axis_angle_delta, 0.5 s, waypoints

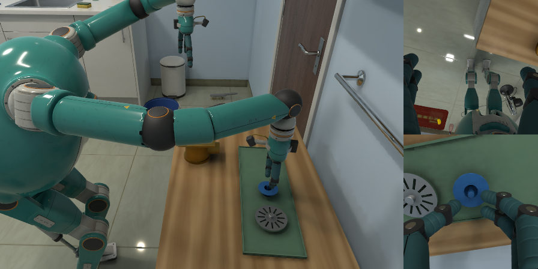R 661 -383 868, 0 0 -100, 39 92 0, 24, tips 0 -21 145, 12 21 147, -12 20 147. L 513 127 1048, 0 0 -100, 0 -100 0, 126, tips 0 75 145, 12 -74 147, -12 -74 147. Base. Camera 330 -944 1439, 18 80 -57, 98 -22 1

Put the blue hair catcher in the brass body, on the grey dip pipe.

right position: 0.0 0.1 -1.8; rotation: 0.09 -0.84 -0.54 0.1; gripper: 1.8; thumb: 0.0 0.2 0.0; index: 0.0 -0.3 -0.1; middle: 0.0 -0.3 -0.1
left position: 0.0 0.0 0.0
base: 0.0 0.0 0.0
